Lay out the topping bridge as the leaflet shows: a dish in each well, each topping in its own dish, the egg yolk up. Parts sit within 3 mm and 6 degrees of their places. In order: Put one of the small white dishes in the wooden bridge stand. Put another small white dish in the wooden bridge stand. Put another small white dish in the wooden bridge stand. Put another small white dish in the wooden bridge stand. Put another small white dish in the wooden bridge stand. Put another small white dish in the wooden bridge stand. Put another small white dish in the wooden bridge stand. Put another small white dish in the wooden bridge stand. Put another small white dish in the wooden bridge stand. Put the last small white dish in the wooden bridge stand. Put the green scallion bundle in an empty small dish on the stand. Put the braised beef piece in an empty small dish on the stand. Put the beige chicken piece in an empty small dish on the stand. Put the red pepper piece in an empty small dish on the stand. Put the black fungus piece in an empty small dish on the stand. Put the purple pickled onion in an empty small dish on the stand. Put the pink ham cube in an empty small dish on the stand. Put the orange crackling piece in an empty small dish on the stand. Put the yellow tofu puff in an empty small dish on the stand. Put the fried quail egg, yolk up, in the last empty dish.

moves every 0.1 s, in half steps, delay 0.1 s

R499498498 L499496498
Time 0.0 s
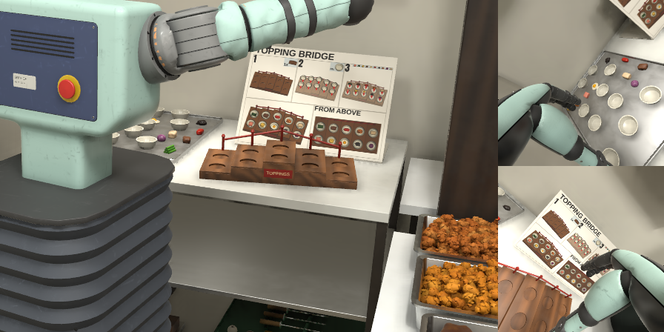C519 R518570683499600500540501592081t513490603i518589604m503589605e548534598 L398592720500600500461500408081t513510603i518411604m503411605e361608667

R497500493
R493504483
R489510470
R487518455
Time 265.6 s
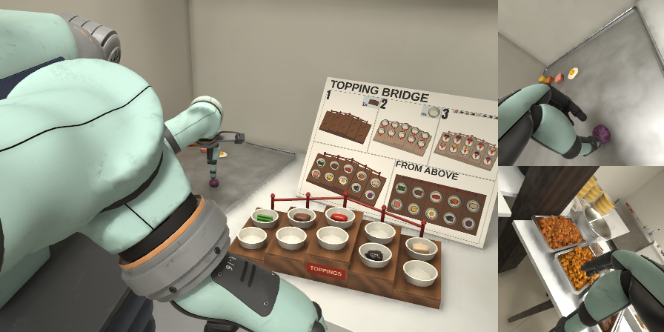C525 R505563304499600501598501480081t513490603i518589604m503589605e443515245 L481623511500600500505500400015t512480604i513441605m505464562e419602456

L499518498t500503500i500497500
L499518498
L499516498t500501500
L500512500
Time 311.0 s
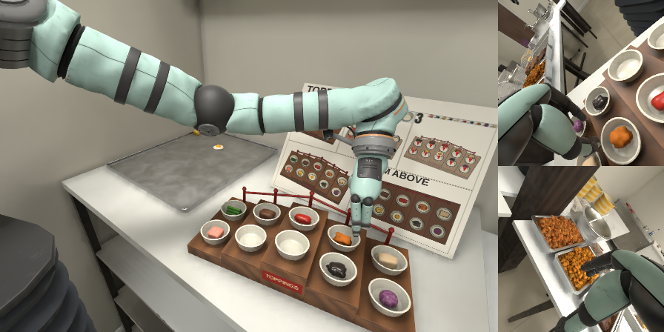C528 R473527209499600501596501471081t513490603i518589604m503589605e406478156 L548571332506600498531500595016t513481604i512441605m506464562e484532364

L516500443500474500500
L516504443500472500500
L516514443500474500500
L516526446499476499500
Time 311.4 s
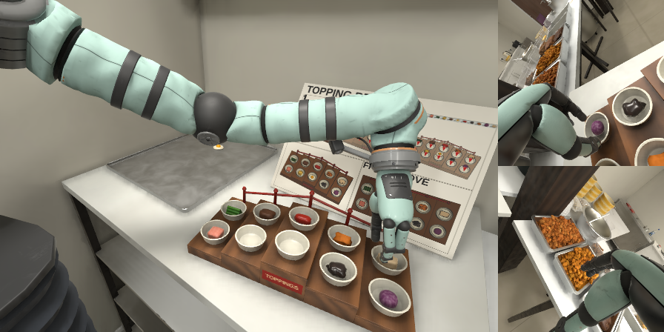C528 R473527209499600501596501471081t513490603i518589604m503589605e406478156 L552571319505600500510500599016t513481604i512441605m506464562e485534358

L510530465499484499500
L501526484500492500500
L497518497
L497512503
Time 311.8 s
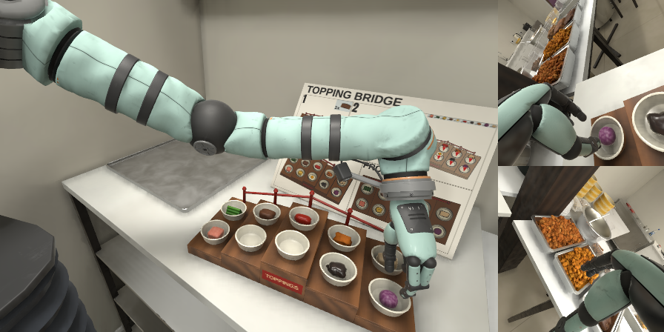C528 R473527209499600501596501471081t513490603i518589604m503589605e406478156 L555578310504600500497500600016t513481604i512441605m506464562e485536352

hold
L497500500
L497498500
hold
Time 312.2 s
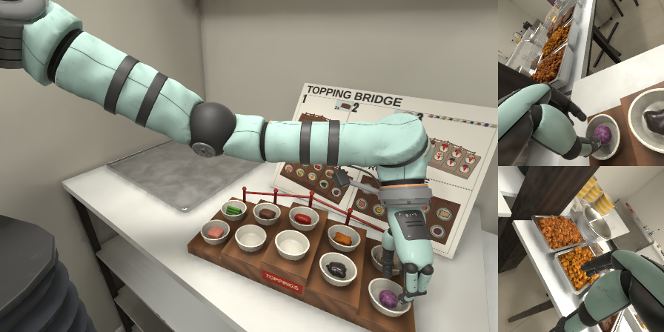C528 R473527209499600501596501471081t513490603i518589604m503589605e405478156 L555580310505600500497500600016t513481604i512441605m506464562e485536352

Lt500498501i500502500
L499504501t500498500i500504499
L499510501t500498500m500500498
L499514501t500499500i501500500m499500500
L499518501i500498500m500500501
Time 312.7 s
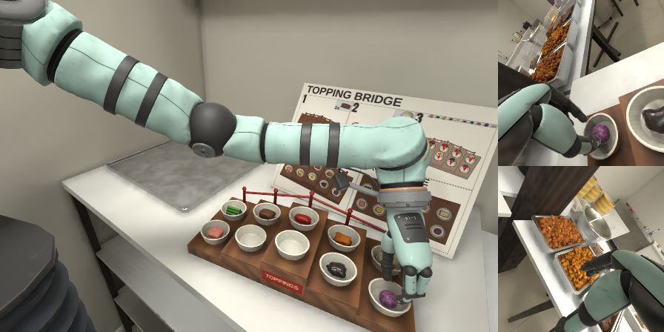C528 R473527209499600501596501471081t513490603i518589604m503589605e405478156 L555581310505600500497500600013t513479604i513444605m506464562e485536351

L497514500
L497508500
L499504501
L499502501
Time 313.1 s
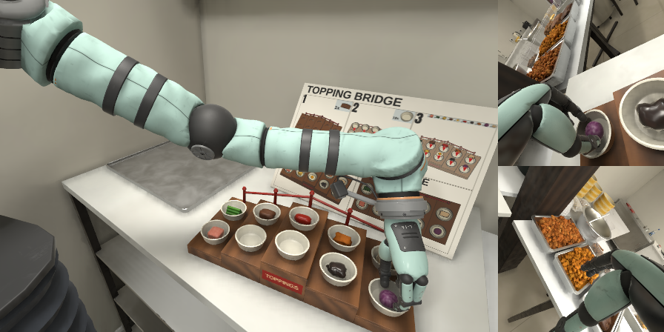C528 R473527209499600501596501471081t513490603i518589604m503589605e405478156 L555585310505600500497500600013t513479605i513442605m506464563e485537350

Li500500501
hold
hold
hold
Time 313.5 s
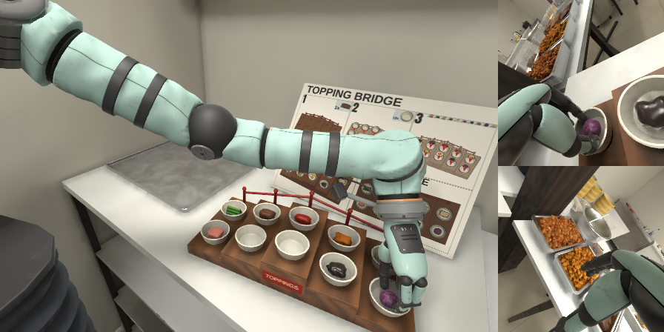C528 R473527209499600501596501471081t513490603i518589604m503589605e405478156 L555586310505600500497500600013t513479605i513442606m506464563e485537350

Lt500499500i500502500
L497496503
L496496504
L497496506t500499500
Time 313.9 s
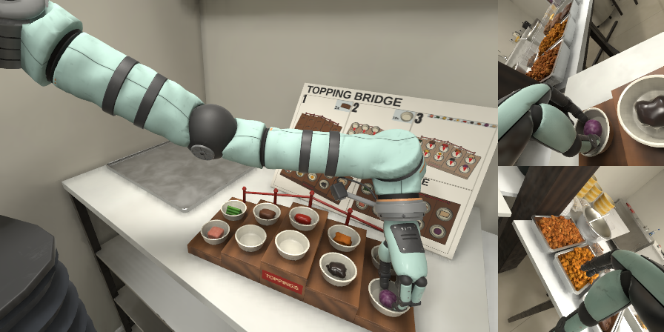C528 R473527209499600501596501471081t513490603i518589604m503589605e405478156 L555586311505600500497500600012t513478605i513444606m506464563e485537350

hold
L497496503
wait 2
L496492501
L496488501
